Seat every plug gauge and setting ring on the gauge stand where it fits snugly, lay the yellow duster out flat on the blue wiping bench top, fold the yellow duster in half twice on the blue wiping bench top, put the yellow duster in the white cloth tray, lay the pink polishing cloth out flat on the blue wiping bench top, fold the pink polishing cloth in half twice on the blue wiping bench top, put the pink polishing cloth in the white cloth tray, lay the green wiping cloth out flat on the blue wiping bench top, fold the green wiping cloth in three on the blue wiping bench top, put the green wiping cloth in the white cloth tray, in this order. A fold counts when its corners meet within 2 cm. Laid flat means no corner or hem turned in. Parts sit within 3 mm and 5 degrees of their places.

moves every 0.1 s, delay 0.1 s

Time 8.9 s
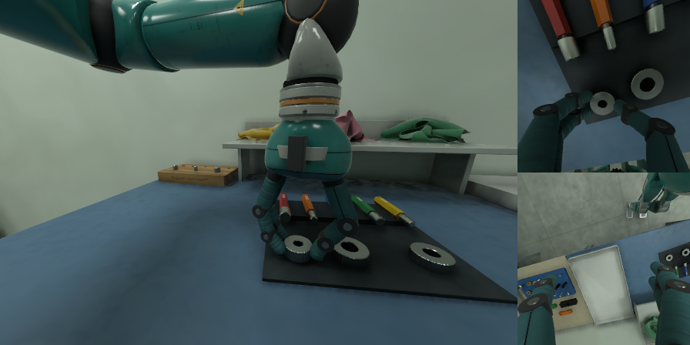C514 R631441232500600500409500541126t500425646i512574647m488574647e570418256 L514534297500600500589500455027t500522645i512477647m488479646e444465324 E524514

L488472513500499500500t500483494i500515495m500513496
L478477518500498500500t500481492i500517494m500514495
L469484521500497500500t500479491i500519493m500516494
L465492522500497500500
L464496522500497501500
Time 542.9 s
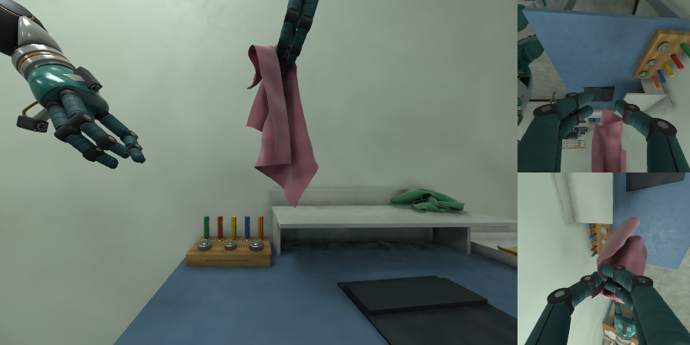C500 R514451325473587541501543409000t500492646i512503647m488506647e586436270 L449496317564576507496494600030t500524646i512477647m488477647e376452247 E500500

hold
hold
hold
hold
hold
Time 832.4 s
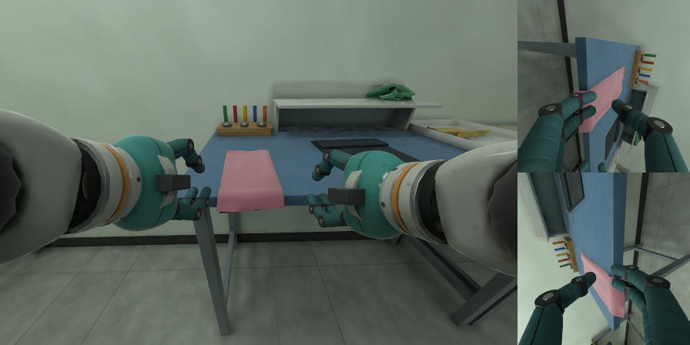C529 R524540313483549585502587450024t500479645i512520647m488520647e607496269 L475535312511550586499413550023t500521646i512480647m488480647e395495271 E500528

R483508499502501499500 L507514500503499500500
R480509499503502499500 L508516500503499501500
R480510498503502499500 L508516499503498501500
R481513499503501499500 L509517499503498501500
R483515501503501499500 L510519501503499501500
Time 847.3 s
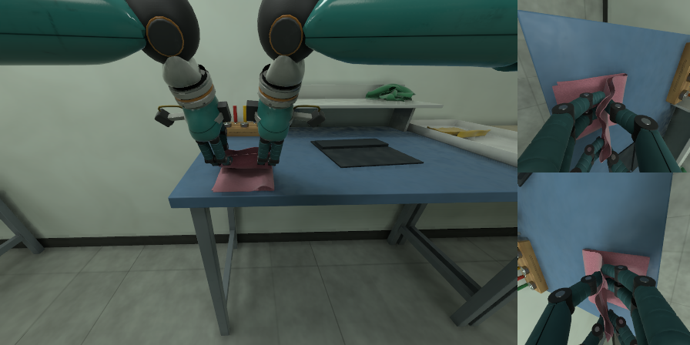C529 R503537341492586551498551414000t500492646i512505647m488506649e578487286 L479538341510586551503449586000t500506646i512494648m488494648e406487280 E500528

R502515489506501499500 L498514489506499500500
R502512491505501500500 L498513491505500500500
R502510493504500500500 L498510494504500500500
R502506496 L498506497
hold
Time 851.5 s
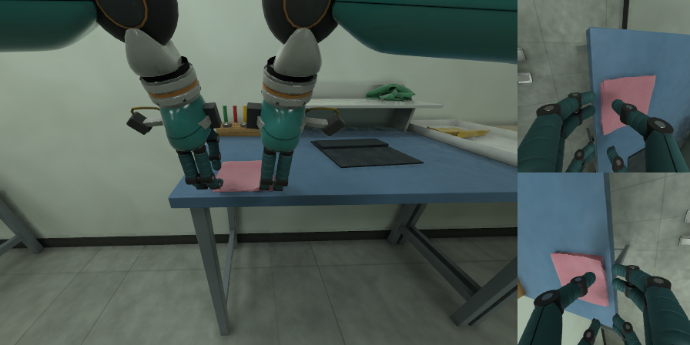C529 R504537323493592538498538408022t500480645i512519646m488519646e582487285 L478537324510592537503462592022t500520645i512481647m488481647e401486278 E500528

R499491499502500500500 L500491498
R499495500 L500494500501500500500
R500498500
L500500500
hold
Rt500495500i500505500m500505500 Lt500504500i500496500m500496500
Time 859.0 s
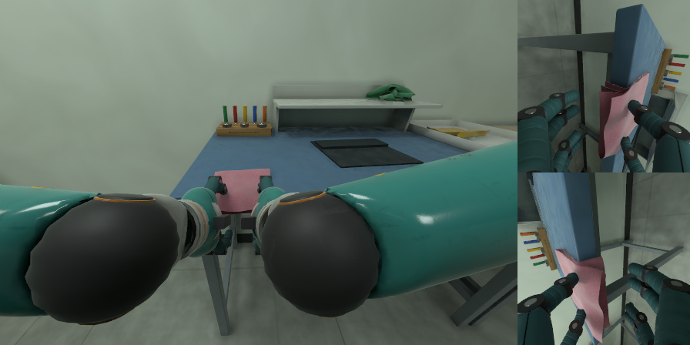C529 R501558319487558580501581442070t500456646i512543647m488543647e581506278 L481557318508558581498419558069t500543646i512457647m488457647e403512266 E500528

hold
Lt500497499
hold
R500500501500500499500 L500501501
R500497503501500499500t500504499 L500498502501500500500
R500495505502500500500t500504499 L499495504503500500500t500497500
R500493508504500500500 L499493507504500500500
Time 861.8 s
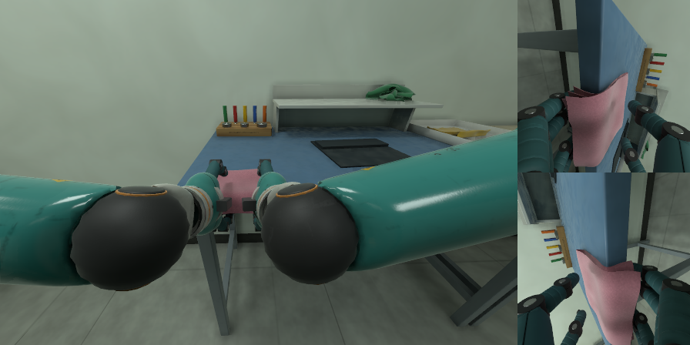C529 R501552328486546588501589454069t500456645i512543647m488543647e581505279 L480552327507546589498411546069t500543645i512457647m488457647e403511268 E500528

R500494496502500500500 L500494497502500500500
R499494496502500500500 L499494497502500500500
R500493496 L500493496502500500500
R500493497502500500500 L500493497
R501494499 L500494498501500500500i500502500
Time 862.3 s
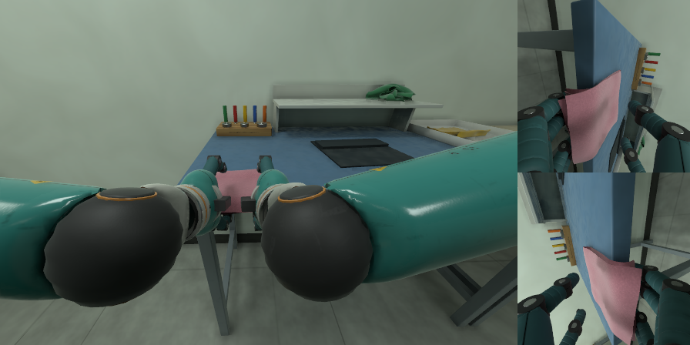C529 R501548326486543589501590457070t500456645i512543647m488543647e581504279 L481548325507543590498410543070t500543645i512456647m488456647e403511267 E500528

R500497499 L500497499501500500500i500501500
L500499500
hold
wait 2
R501500497t500509500i500492500m500492500 L500501497t500491500i500508500m500508499
R501500494t500512500i500488500m500488500 L499501493t500488500i500512500m500511499
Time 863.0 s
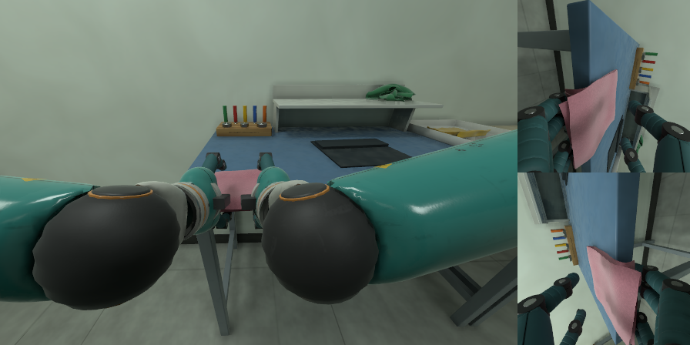C529 R501548325486542590501591458070t500456645i512543647m488543647e581504279 L481547325507542590498409542070t500544645i512457647m488456647e403511267 E500528

R501501491t500512500i500488500m500488500 L500501491t500488500i500512500m500512500
R500501491t500512500i500488500m500488500 L500500493t500488500i500512500m500512500
Rt500501500i500499500m500499500 L500500495t500495500i500511500m500511500
Rt500505499i500495499m500495499 Lt500495500i500505500m500505500
Rt500504500i500495500m500495500 Lt500496500i500504500m500505500
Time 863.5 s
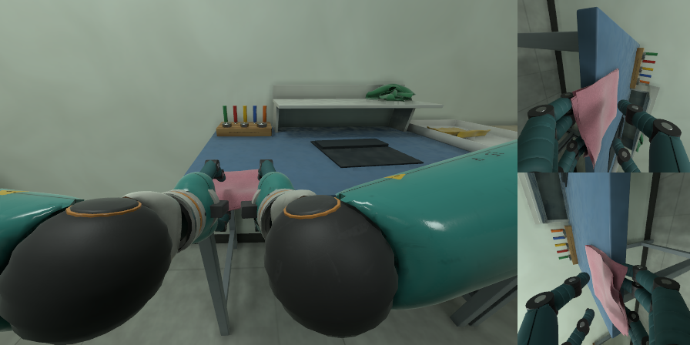C529 R501548322486542590501591458042t500471645i512529647m488529647e581505278 L480548321507542590498409542036t500528645i512474647m488474646e402512266 E500528

Rt500504500i500495500m500495500 L500500501t500496499i500502499m500502499
Rt500500501i500499500m500499500 Lt500498500i500502500m500502500
Rt500505499i500496499m500496499 Lt500496499i500503499m500503499
Rt500502500i500498500m500498500 Lt500500501i500500501m500500501
Rt500504499i500496499m500496499
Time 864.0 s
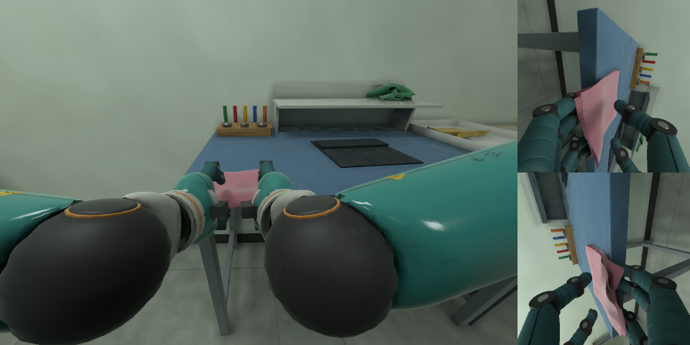C529 R501548322486542590501591458029t500477645i512523646m488523646e581505278 L480548321507542590498409542029t500523646i512477647m488477647e402512266 E500528

Rt500499500i500501500m500501500
Rt500499501i500500501m500500501
Ri500501501m500501501
hold
Rt500501500i500499500m500499500 Lt500498500i500502500m500502500
Rt500506500i500495500m500494500 Lt500494500i500506500m500506500
R500501500 L500501499i500507500
R500502500t500505500i500495500m500494500 Lt500494500i500507500m500506500
Rt500505500i500494500m500494500 L501502499t500494500i500507500m500506500
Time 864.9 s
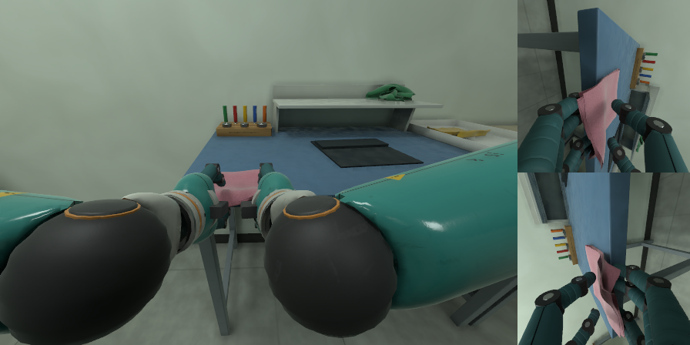C529 R501548322486542590501591458021t500481646i512519647m488519647e581505278 L480548321507542590498409542020t500519646i512482647m488481647e402512266 E500528

R500501500t500505500i500494500m500494500 L501502500t500494500i500507500m500506500
R501502500t500505500i500494500m500494500 L500503500t500494499i500507499m500506499
R501502499t500505500i500494500m500494500 L500503500t500494499i500507499m500506499
R500502500t500505500i500494500m500494500 L500502500t500495500i500507500m500506500
Rt500505500i500494500m500494500 L500502500t500496500
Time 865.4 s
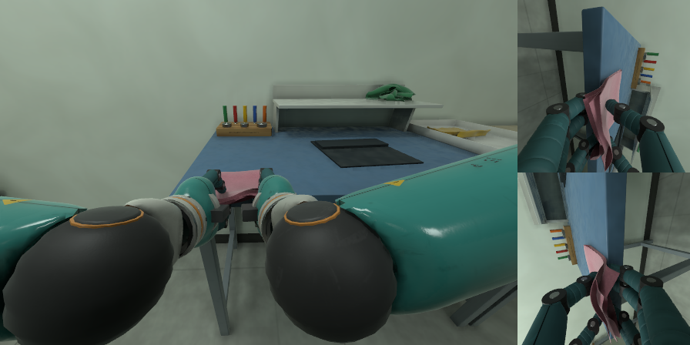C529 R501549322486542590501591458006t500488646i512511647m488511647e581506278 L481549321507542590498409542003t500510645i512490647m488490646e403513266 E500528

R500502500t500506500i500494500m500493500 Lt500496500i500507499m500505500
Rt500506499i500493499m500493499 L499501502t500494500i500508499m500506500
Rt500502499i500493499m500492499 L499501502t500498499m500507499
Rt500504499i500494499m500494498 Lm500508499
Rt500508497i500494497m500493497 Lt500492497i500506497m500506497
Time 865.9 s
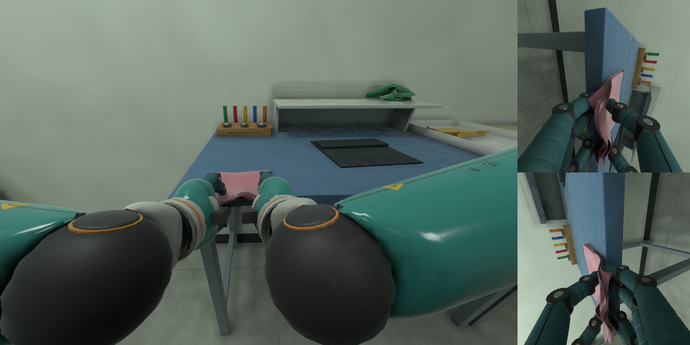C529 R501550321486542590501591457001t500489647i512508648m488507649e581506278 L481550321507542590498409543000t500511647i512494649m488493648e402513266 E500528

Rt500512495i500492496m500491495 Lt500488496i500508496m500507496
Rt500514494i500490495m500489495 Lt500485494i500510495m500509495
Rm500489495
Ri500490496
hold
Rt500516493i500487495m500486494 Lt500483492i500514494m500513494
Rt500517492i500486494m500486493 Lm500514494
R500498502m500485493 L499497503t500482492
R500493504499500500500 L499492503499500500500
R500485506498500500500 L499485506498500500500i500515493
R500478509497500500500t500517492 L500478509497500500500
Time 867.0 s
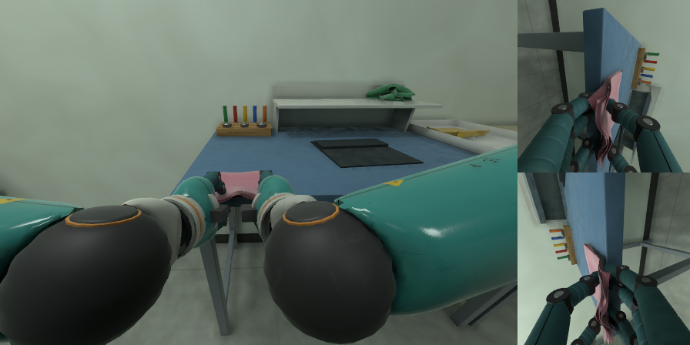C529 R501549322486543589501590457000t500490647i512508648m488507648e581506278 L481548321508543590498410543000t500509647i512493648m488492648e402512266 E500528

R500477507495500499500 L501475509495500500500
R500475507494500500500 L501474509494500500500
R500475507494500500500 L500474509494500500500
R500476509494500500500 L499474509494500500500
R500475509495500500500 L499475509494500500500
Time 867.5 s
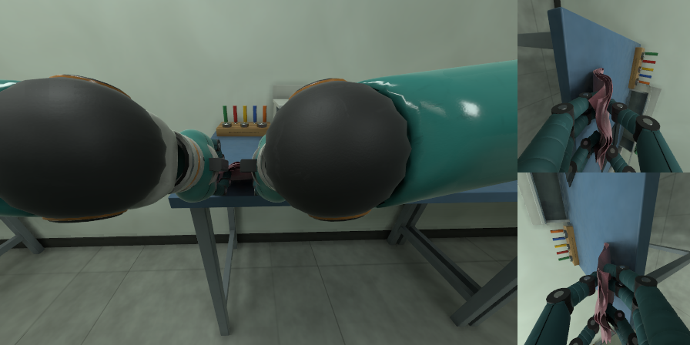C529 R501535326487551585502586448000t500490647i512508648m488507648e583494283 L481534326508552585498414552000t500509647i512493648m488492648e402501273 E500528

R500473508494500500500 L499474508494500500500
R500472507494500499500 L499473508495500500500
R500471508494500499500 L498471508495500500500
R500472508494500500500 L497472508494500500500
R500472507494500500500 L498474506494500500500
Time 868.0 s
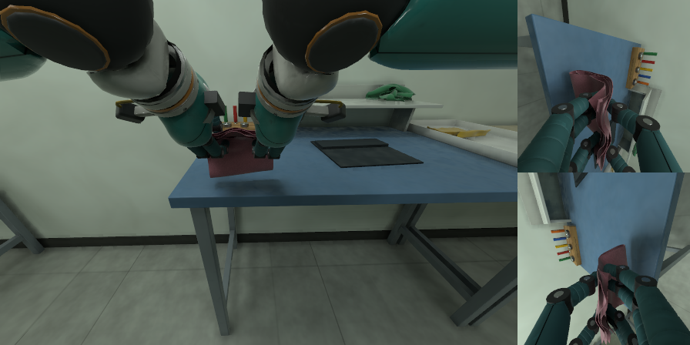C529 R501522330487560579502580440000t500490647i512508648m488507648e583485285 L480521330508559580498420560000t500509647i512493648m488492648e401492276 E500528

R501472506495500500500 L499475505494500500500
R502471505495500500500 L500474505495500500500
R501472504495500500500 L500472505495499500500
R500473504496500500500 L500472505495499500500
R500478504496500500500 L500476503496500500500
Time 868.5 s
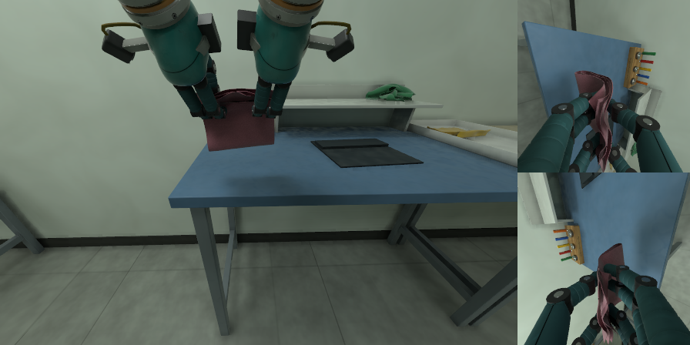C529 R501505333486568572502573432000t500490647i512508648m488507648e583473287 L480506333508568573498427568000t500509647i512493648m488492648e403480280 E500528

R500484502 L500483502
R500491501499500499500 L500491500499500500500
hold
hold
hold
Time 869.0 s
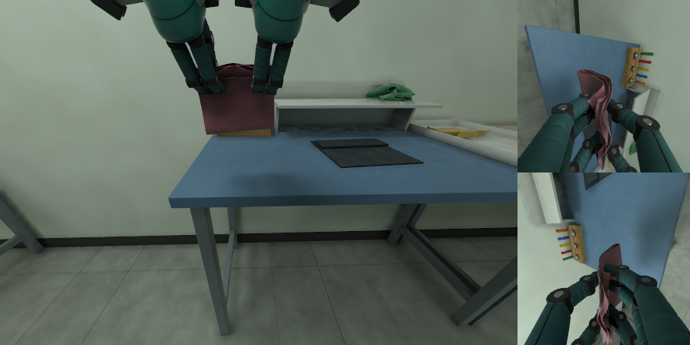C529 R501499334487570570503571430000t500490647i512508648m488507648e582469288 L480499333508570571498429571000t500509647i512493648m488492648e404477281 E500528

hold
hold
hold
hold
hold
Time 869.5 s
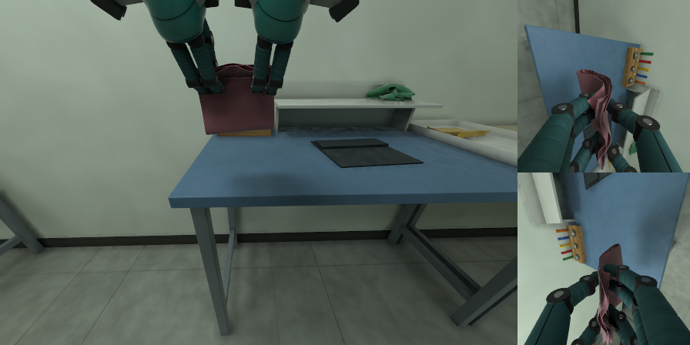C529 R501500334487570570503571430000t500490647i512508648m488507648e582469288 L480499333508570571498429571000t500509647i512493648m488492648e404477281 E500528

hold
hold
B500499500
B501498500
R501500500 B501496500
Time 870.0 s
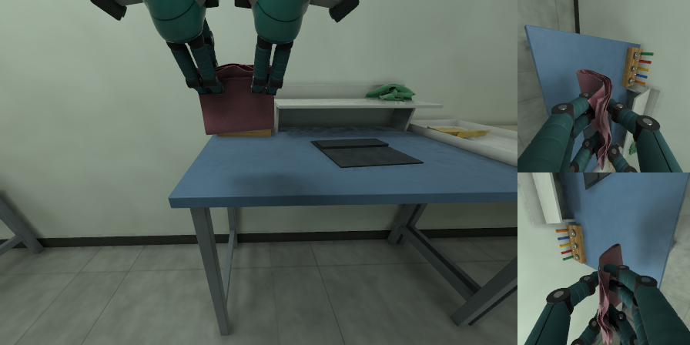C529 R501500334487570570503571430000t500490647i512508648m488507648e582469288 L480500333508570571498429571000t500509647i512493648m488492648e404477281 E500528

L500500501 B501494500
B501492500
B502491500
B502490501
B502488501
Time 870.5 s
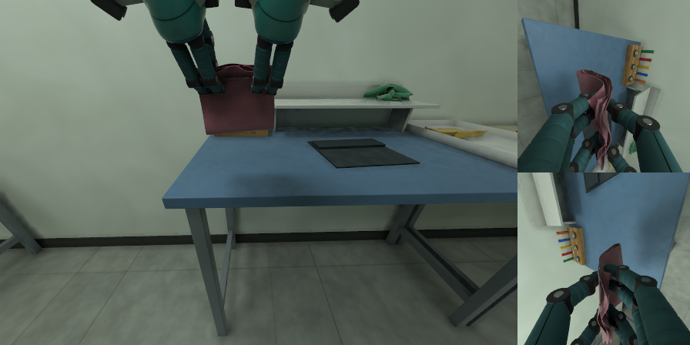C529 R498503334487570570503571430000t500490647i512508648m488507648e579473288 L477503333508570571498429571000t500509647i512493648m488492648e401480281 E500528

B503487500
B503485500
B503484501
B504483501
B504481500
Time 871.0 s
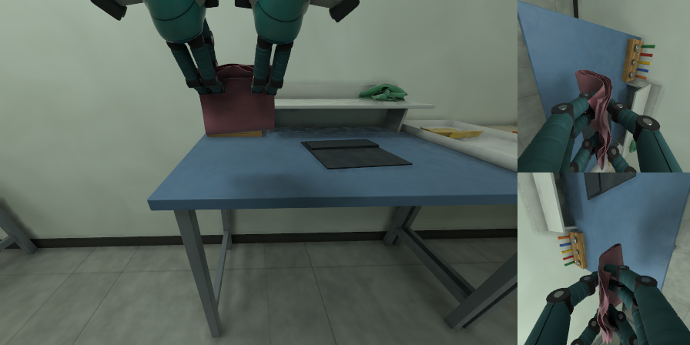C529 R503499333487570570503571430000t500490647i512508648m488507648e585469287 L482499332508570571498429571000t500509647i512493648m488492648e406477281 E500528

B504479500
B504478501
B505477501
B505476501
B505474501
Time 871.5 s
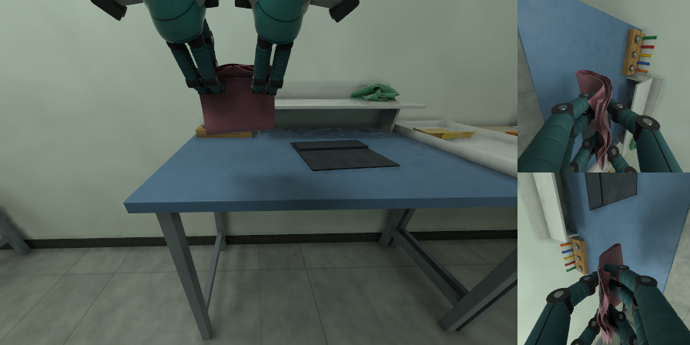C529 R502506330487570570503571430000t500490647i512508648m488507648e584476284 L482506329508570571498429571000t500509647i512493648m488492648e405483278 E500528

B505473501
B506472500
B506471500
B506470501
B507468501
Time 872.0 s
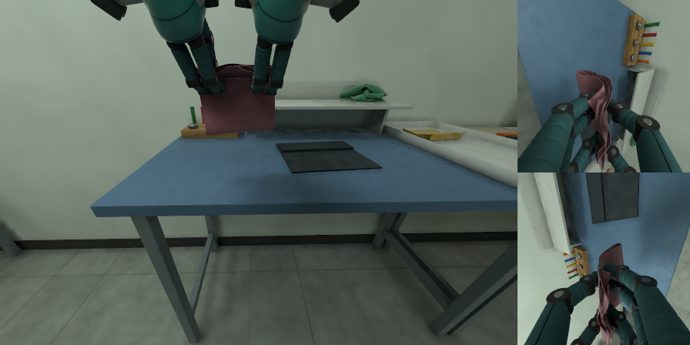C529 R507501332488570570502571430000t500490647i512508648m488507648e589471285 L486501331509570571499429571000t500509647i512493648m488492648e411478281 E500528

B507467501
B507467501
B507466501
B507465501
B507464501
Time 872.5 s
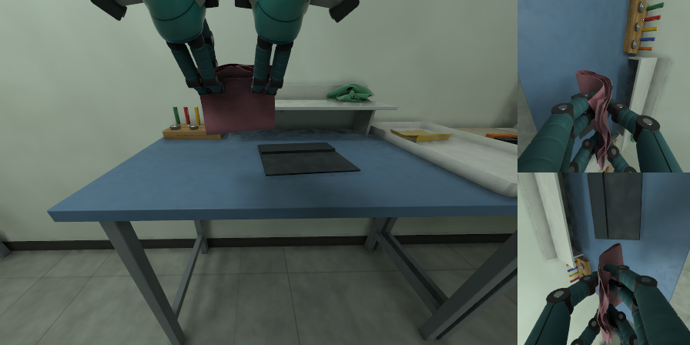C528 R503500331488570570502571430000t500490647i512508648m488507648e584470284 L483500331509570571499429571000t500509647i512493648m488492648e405477280 E500528

B507463501
B508462501
B508462501
B508462501
B508461501
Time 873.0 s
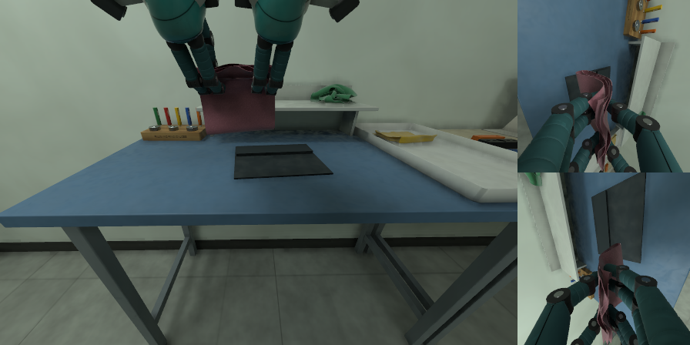C528 R507500333487570570502571430000t500490647i512508648m488507648e590470287 L487500332509570571498429571000t500509647i512493648m488492648e412477281 E500528

B508460501
B508460501
B508459502
B508459502
B508459501
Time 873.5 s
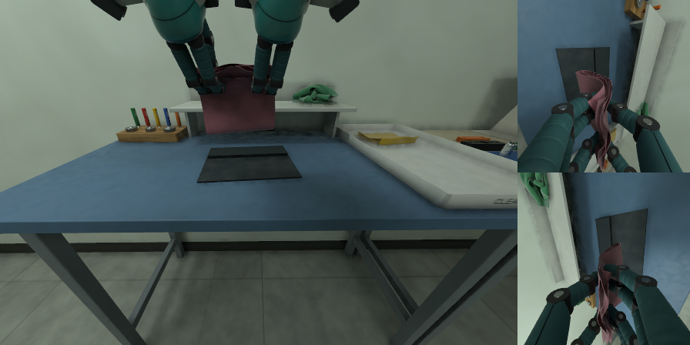C528 R504500334488570570502571430000t500490647i512508648m488507648e585470287 L484500334509570571499429571000t500509647i512493648m488492648e406477283 E500528

B509459501
B509459501
B509458501
B508458501
B508459501
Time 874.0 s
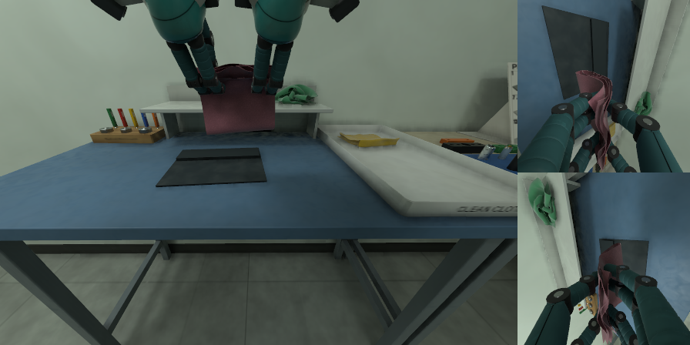C528 R506501333487570570503571430000t500490647i512508648m488507648e590471287 L486501332508570571498429571000t500509647i512493648m488492648e411478281 E500528

B508459501
B509459501
B509459502
B508459502
B508459501
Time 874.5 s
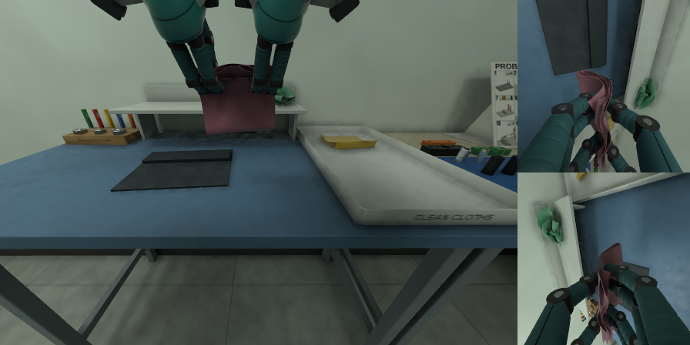C528 R501496333488570570502571430000t500490647i512508648m488507648e582466286 L481496333509570571499429571000t500509647i512493648m488492648e403473282 E500528

B508460501
B508461501
B508461501
B508461501
B508462501
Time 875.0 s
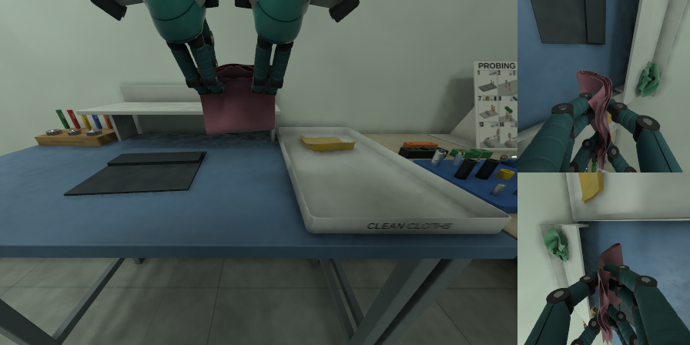C528 R505499333488570570502571430000t500490647i512508648m488507648e586469286 L484499332509570571498429571000t500509647i512493648m488492648e407476281 E500528

B507463501
B507463501
B507464501
B508465501
B507466501
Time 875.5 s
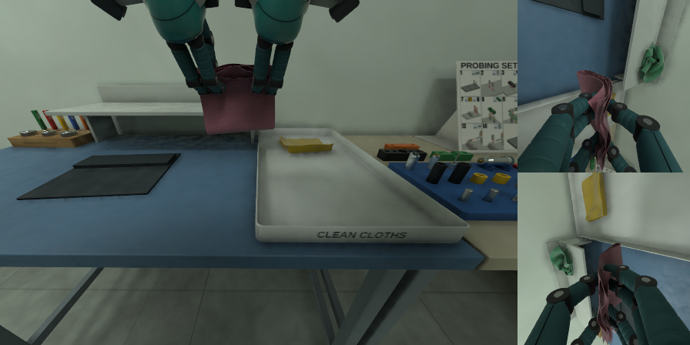C528 R506501332487570570503571430000t500490647i512508648m488507648e589470287 L485500331508570571497429570000t500509647i512493648m488492648e411478279 E500528

B507467501
B507468501
B506468501
B506470501
B506471501
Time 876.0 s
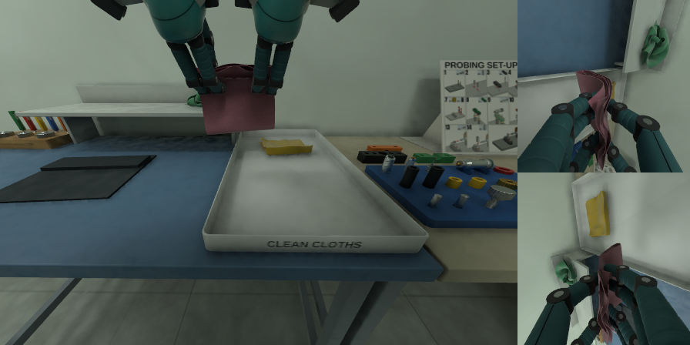C529 R505502332488570570502571430000t500490647i512508648m488507648e587472286 L484502332509570571498429571000t500509647i512493648m488492648e409479281 E500528

B506472501
B505473501
B505474500
B505476500
B505477501
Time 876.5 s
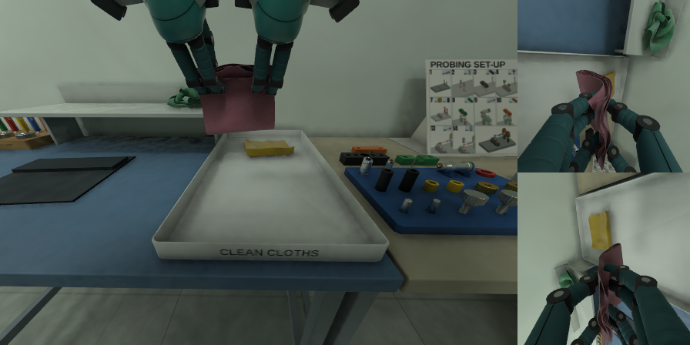C528 R502502331487570570503571430000t500490647i512508648m488507648e583472285 L481502331508570571498429571000t500509647i512493648m488492648e405479279 E500528

B504478501
B504480501
B504481500
B504482500
B503484500
